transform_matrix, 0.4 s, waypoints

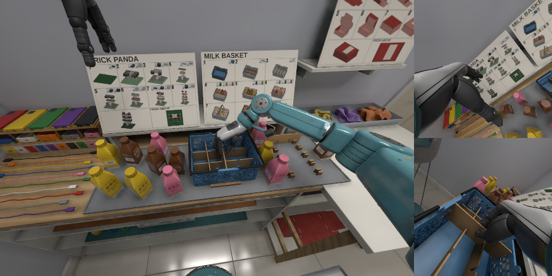R 509 -138 93, -9 14 -99, 2 99 14, 0, tips 17 40 124, 22 52 126, 4 51 125. L 542 148 442, 0 0 -100, -100 0 0, 96, tips 15 12 123, 21 -106 124, 4 -106 125. Camera 170 -15 513, 71 -13 -69, -18 -98 0
right matrix: -0.996 0.018 -0.089 0.509 0.005 0.990 0.143 -0.138 0.091 0.142 -0.986 0.093; gripper: 0.000; thumb: 0.017 0.040 0.124; index: 0.022 0.052 0.126; middle: 0.004 0.051 0.125
left matrix: 0.000 -1.000 0.000 0.542 -1.000 0.000 0.000 0.148 0.000 0.000 -1.000 0.442; gripper: 0.096; thumb: 0.015 0.012 0.123; index: 0.021 -0.106 0.124; middle: 0.004 -0.106 0.125

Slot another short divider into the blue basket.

right matrix: -0.995 -0.024 -0.101 0.509 -0.038 0.989 0.141 -0.137 0.097 0.144 -0.985 0.091; thumb: 0.020 0.066 0.111; index: 0.019 0.033 0.116; middle: 0.005 0.042 0.120
